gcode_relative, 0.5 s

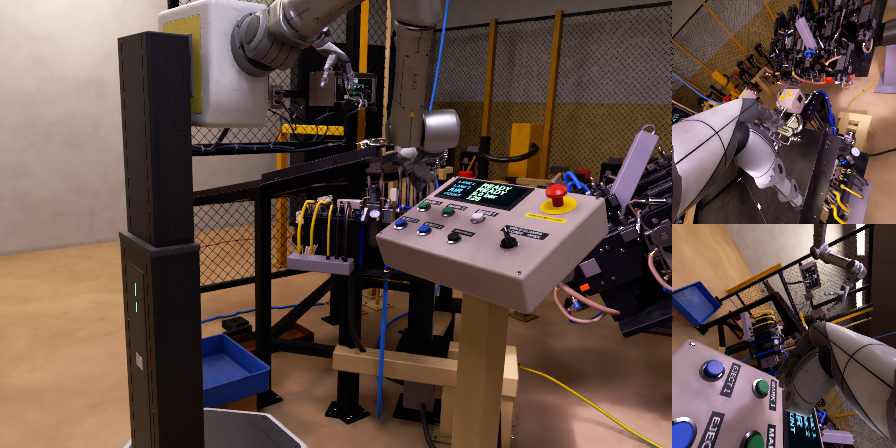R 369 -400 1048, 55 20 -81, 9 95 30, 0, tips 23 48 86, 19 51 134, 7 47 80, -11 43 71. L 624 253 1297, 0 0 -100, -100 0 0, 104, tips 9 10 133, 25 -112 135, 6 -113 135, -11 -113 131. Camera -591 -1315 1234, 60 77 -21, 79 -61 2

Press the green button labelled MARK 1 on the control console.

T1 G91 G1 X1.4 Y-0.7 Z-5.0
